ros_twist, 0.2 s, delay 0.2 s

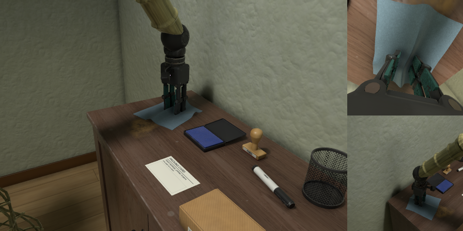R 734 -86 20, 1 0 -100, -35 94 0, 31. Camera 292 -868 440, 43 78 -45, 87 -48 1

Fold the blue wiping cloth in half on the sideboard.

twist: {linear: {x: -0.006, y: -0.001, z: 0.000}, angular: {x: 0.00, y: 0.01, z: 0.00}}
gripper: {position: 0.017}
